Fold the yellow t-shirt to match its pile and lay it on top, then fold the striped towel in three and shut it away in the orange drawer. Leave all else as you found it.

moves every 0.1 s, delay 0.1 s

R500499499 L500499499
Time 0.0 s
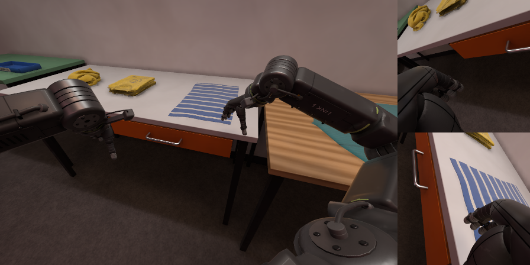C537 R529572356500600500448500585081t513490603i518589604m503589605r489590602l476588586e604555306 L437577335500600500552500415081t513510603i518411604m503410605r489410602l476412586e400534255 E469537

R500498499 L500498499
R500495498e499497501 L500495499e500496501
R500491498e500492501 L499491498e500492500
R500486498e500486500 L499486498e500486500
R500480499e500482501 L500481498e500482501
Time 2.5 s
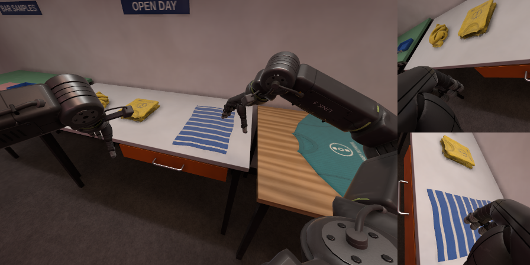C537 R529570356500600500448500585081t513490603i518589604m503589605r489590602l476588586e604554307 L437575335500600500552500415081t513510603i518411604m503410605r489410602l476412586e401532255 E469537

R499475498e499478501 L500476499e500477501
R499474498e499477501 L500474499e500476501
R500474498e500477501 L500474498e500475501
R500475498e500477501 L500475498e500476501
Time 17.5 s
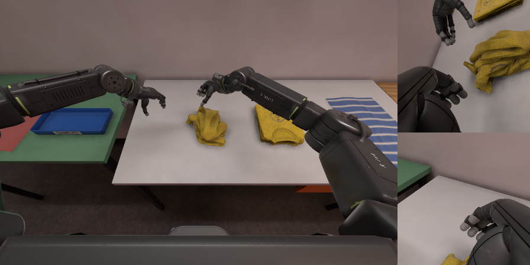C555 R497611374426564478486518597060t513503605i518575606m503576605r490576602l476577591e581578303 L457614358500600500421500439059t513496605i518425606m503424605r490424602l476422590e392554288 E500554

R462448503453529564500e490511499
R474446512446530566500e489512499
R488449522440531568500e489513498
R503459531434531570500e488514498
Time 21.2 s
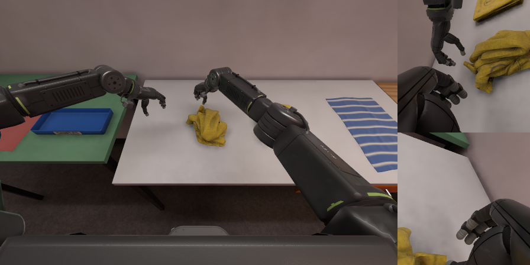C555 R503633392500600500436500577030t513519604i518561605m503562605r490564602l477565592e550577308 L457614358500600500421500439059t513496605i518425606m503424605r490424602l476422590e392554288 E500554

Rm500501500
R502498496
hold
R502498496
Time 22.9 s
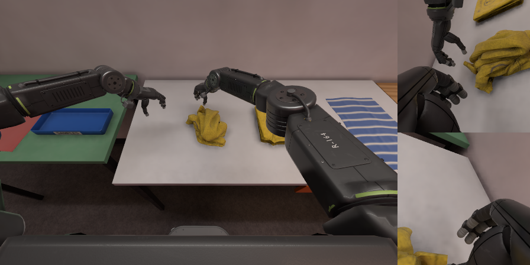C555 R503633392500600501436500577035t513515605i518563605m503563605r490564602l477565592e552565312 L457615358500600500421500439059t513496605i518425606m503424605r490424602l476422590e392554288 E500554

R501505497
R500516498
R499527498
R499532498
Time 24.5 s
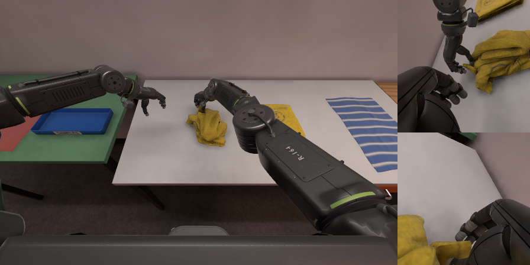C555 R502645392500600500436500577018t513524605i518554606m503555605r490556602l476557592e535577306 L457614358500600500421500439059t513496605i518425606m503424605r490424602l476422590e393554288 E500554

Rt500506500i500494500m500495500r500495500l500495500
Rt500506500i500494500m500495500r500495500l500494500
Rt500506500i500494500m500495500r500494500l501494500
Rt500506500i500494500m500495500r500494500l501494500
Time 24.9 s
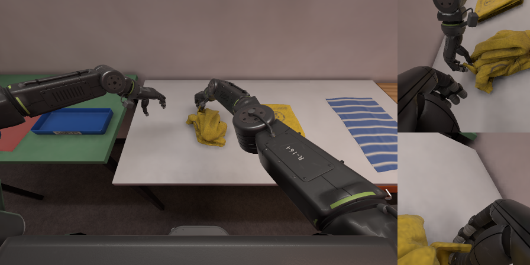C555 R502645392500600500436500577005t513530605i518548606m503549605r490550602l476551592e535577306 L457614358500600500421500439059t513496605i518425606m503424605r490424602l476422590e393554288 E500554

Rt500506499i500493499m500495500r500494500l500494500
Rt500507500i500493499m500495500r500494500l500495500
Rt500507499i500493498m500495500r500494500l500495500
Rt500508499m500495500r500494500l500494500
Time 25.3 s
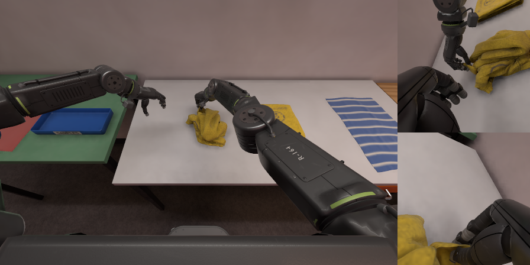C555 R502645392500600500436500577000t512533606i518544606m503544606r489543603l477544592e535577306 L457614358500600500421500439059t513496605i518425606m503424605r490424602l476422590e393554288 E500554

Rt500505499i499496499m500494500
Rt502522493i498489496m500496497
Rt505539481i497480490m501491494
Rt509551465i496472483m502487490
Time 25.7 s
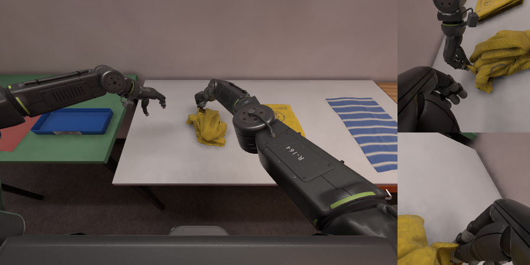C555 R502645392500600500436500577000t512534606i518544606m503543606r489539603l476540592e535577306 L457614358500600500421500439059t513496605i518425606m503424605r490424602l476422590e393554288 E500554

Rt510551464i496471483
Rm501486491
Rt509547465m502487492
hold
R501495498e511495503
R502490498501500501500e533485511
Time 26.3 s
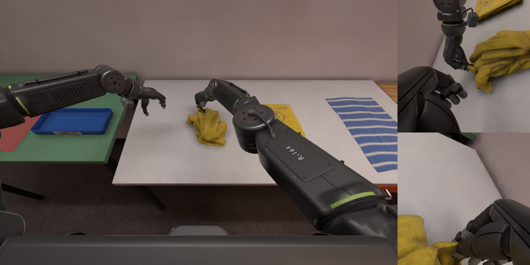C555 R502645392500600500436500577000t512538605i519545606m503542605r489539603l476539592e536577306 L457614358500600500421500439059t513496605i518425606m503424605r490424602l476422590e393554288 E500554

R503484496502500502500e546477515
R504480494503500503500
R503477493503500503500
R502476493503500503500
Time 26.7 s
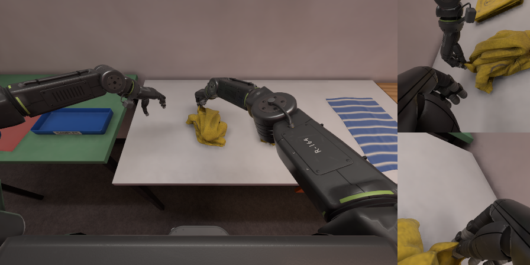C555 R502640391498600503437497577000t512538605i519545606m503542605r489539603l476539592e551568311 L457614358500600500421500439059t513496605i518425606m503424605r490424602l476422590e392554288 E500554

R502475493503501503500
R502474493503501503500
R503473493503500503500e521480501
R503472493503500503500e520482500
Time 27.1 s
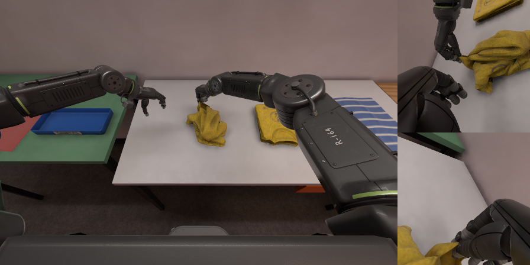C555 R503632390495600507438492578000t513538605i519545606m503542605r489539603l476539592e559558313 L457614358500600500421500439059t513496605i518425606m503424605r490424602l476422590e393554288 E500554

R503471492503500503500e521485499
R503470492503501503500e520484498
R503470491504501504500e519481497
R504468491506501505500e521480496
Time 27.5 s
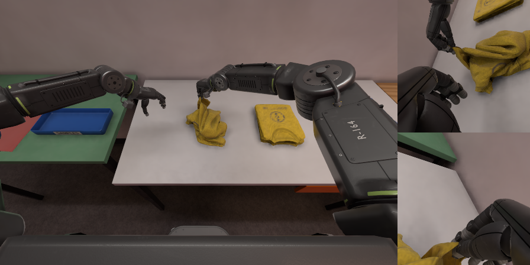C555 R504622388492599511438486578000t512538605i519545606m503542605r489539603l476539592e566551312 L457615358500600500421500439059t513496605i518425606m503424605r490424602l476422590e392554288 E500554

R505468490507500506500e523480494
R504467488508500506500e528488492
R504466487508501506500e530495491
R504464487509501507500
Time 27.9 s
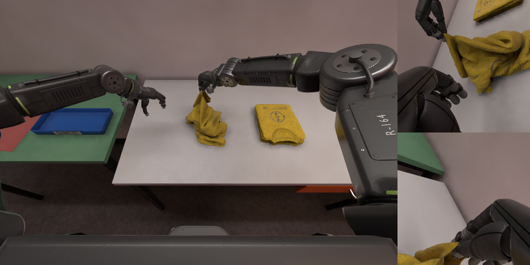C555 R505610386485597520440475576000t512538605i519545606m503542605r489539603l476539592e576545310 L457614358500600500421500439059t513496605i518425606m503424605r490424602l476422590e392554288 E500554

R505463488509501507500
R505462488509501507500
R505460487509501507500
R505459487509501507500
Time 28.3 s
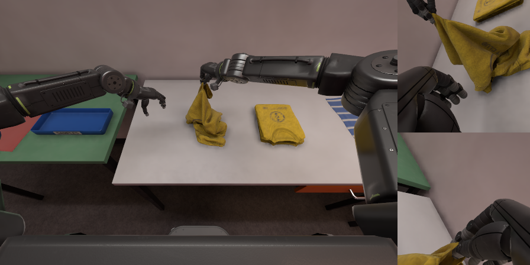C555 R506597382478593531444462574000t512538605i519545606m503542605r489539603l476539592e587546305 L457614358500600500421500439059t513496605i518425606m503424605r490424602l476422590e392554288 E500554

R505458486509501507500
R505458485509501507500
R505456484509501507500e519496488
R505455484509501506500
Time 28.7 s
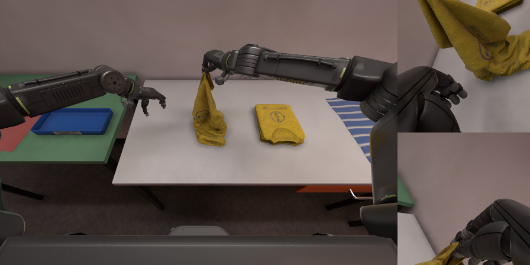C555 R507582378471587541449450570000t512538605i519545606m503542605r489539603l476539592e595547301 L457614358500600500421500439059t513496605i518425606m503424605r490424602l476422590e392554288 E500554

R506453484509501506500
R506452484508501507500
R506450483509500507500
R506449482509500507500
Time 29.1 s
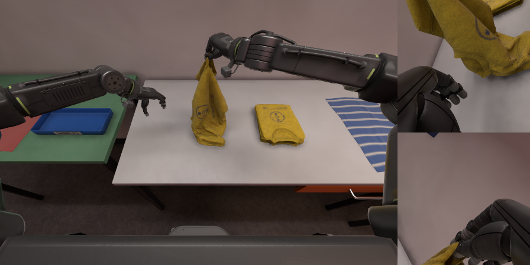C555 R509565373465579550454439565000t512538605i519545606m503542605r489539603l476539592e601544297 L457615358500600500421500439059t513496605i518425606m503424605r490424602l476422590e392554288 E500554

R506448482509501506500e511489489
R506448481509501507500e510487489
R506447481509501507500
R507446480509501507500
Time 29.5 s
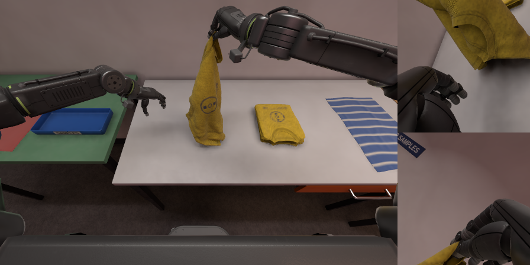C555 R511547367460570559460429558000t512538605i519545606m503542605r489539603l476539592e605540292 L457614358500600500421500439059t513496605i518425606m503424605r490424602l476422590e392554288 E500554

R506452482508501506500
R504469488
R501486494
hold
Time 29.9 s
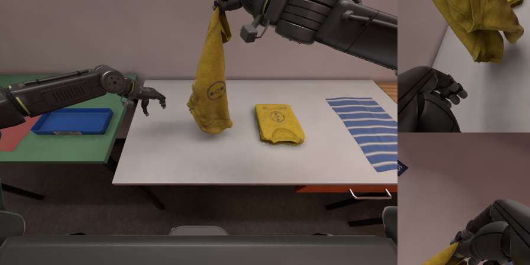C555 R513532362456562565465422552000t512538605i519545606m503542605r489539603l476539592e607538290 L457614358500600500421500439059t513496605i518425606m503424605r490424602l476422590e392554289 E500554

hold
hold
R501499498
hold
